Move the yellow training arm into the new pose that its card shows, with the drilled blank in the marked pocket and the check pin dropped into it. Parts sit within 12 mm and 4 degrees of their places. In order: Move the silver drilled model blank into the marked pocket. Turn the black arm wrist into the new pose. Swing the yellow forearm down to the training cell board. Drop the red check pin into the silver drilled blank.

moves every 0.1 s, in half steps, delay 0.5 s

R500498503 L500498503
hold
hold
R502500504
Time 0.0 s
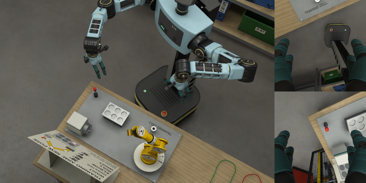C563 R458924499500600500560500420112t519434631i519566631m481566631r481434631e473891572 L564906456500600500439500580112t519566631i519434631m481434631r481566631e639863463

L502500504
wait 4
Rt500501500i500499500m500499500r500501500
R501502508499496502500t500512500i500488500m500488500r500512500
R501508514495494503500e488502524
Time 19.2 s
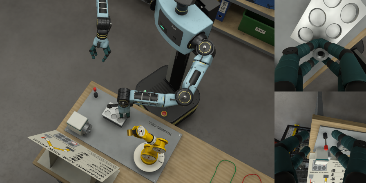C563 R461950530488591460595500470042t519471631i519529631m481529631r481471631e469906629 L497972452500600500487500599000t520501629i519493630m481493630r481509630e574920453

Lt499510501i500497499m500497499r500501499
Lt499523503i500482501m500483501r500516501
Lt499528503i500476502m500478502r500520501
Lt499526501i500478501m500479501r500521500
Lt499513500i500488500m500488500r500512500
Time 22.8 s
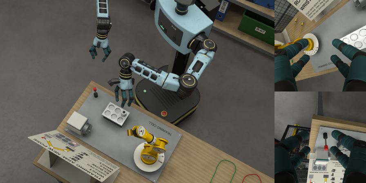C563 R461950530488591460595500470042t519471631i519529631m481529631r481471631e469906629 L497914444493576435454555570044t519530631i519470631m481470631r481530631e572879452

L508422460472488508500e503462518
L512418452472488508500
L514420446472488508500
L513426438472488508500
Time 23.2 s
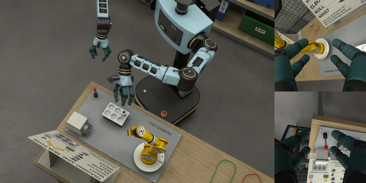C563 R461950530488591460595500470042t519471631i519529631m481529631r481471631e469906629 L497902439495563422445563554044t519530631i519470631m481470631r481530631e571871456

L512434434472488508500
L511446431472488508500
L511460428472488508500
L511476425479490506500e501502498
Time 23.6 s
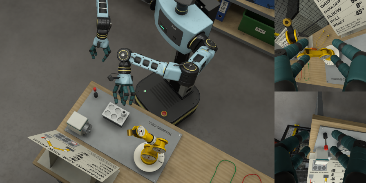C563 R461950530488591460595500470042t519471631i519529631m481529631r481471631e469906629 L498889431499550413439568540044t519530631i519470631m481470631r481530631e572865458

L509488424486494504500
L507496433
L507498446496500502500
L506500465
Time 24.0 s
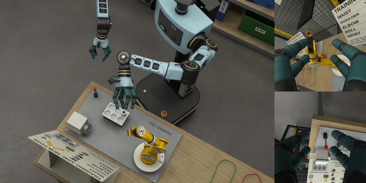C563 R461950530488591460595500470042t519471631i519529631m481529631r481471631e469906629 L500879420504536407434571525044t519530631i519470631m481470631r481530631e573864459

hold
hold
hold
hold
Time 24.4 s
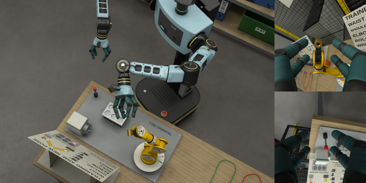C563 R461950530488591460595500470042t519471631i519529631m481529631r481471631e469906629 L500877408506531405432571518044t519530631i519470631m481470631r481530631e574865458

L504502495t500498500i500503500m500503500r500497500
L503504490t500493499i500511498m500511498r500490498
L506506481t500498499i500504499m500504499r500496499
L506508474t500492498i500512497m500512497r500488497
L506508471t500500501i500498501m500498501r500501501
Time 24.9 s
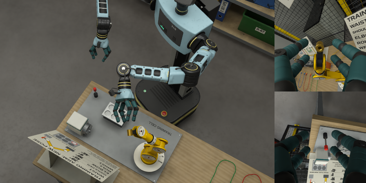C563 R461950530488591460595500470042t519471631i519529631m481529631r481471631e469906629 L501877406506530405432571518044t519530631i519470631m481470631r481530631e574865457

L506510468t500500501
L506508468
L506510468
L506510468m500499500
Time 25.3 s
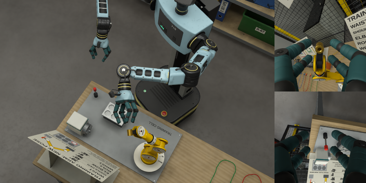C563 R461950530488591460595500470042t519471631i519529631m481529631r481471631e469906629 L501878403506530405432571518032t519525630i519477630m481477630r481523630e575866457

L507510470
L506508474
L506504481
L503502490
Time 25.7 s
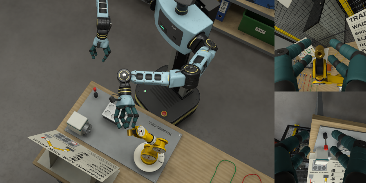C563 R461950530488591460595500470042t519471631i519529631m481529631r481471631e469906629 L501880398506530405432571518034t519525631i519475631m481475631r481525631e575868456

hold
hold
hold
Lt500494500i500506500m500506500r500494500
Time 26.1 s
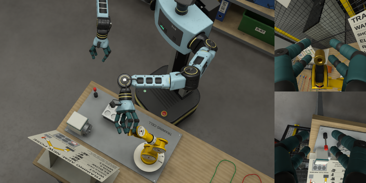C563 R461950530488591460595500470042t519471631i519529631m481529631r481471631e469906629 L502881393506530405432571518034t519525631i519475631m481474631r481525631e575870455

Lt500496499i500504499m500503499r500497499
Lt500490497i500516495m500516495r500484495
Lt500496500i500505500m500505500r500495500
hold
Lt500499502i500500502m500496501r500504501
Lt500497501i500502501
